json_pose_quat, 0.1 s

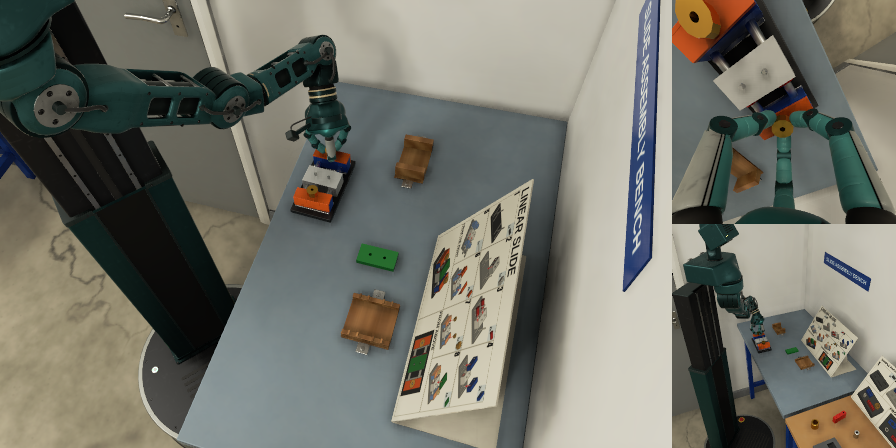R -8 464 71, 0 1 -100, -92 39 0, 20, tips 0 -20 152, 14 8 151, -16 9 151. Base. Camera 791 78 1128, -49 23 -84, 51 86 -6
{"arm": {"position": [-0.008, 0.464, 0.071], "rotation": [0.003, -0.554, 0.833, 0.002], "gripper": 0.020, "thumb": [0.000, -0.020, 0.152], "index": [0.014, 0.008, 0.151], "middle": [-0.016, 0.009, 0.151]}, "base": [0.000, 0.000, 0.000]}

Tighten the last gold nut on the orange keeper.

{"arm": {"position": [-0.007, 0.463, 0.073], "rotation": [0.001, -0.506, 0.862, 0.000], "gripper": 0.005, "thumb": [0.000, -0.008, 0.147], "index": [0.002, 0.001, 0.144], "middle": [-0.002, 0.001, 0.144]}, "base": [0.000, 0.000, -0.001]}
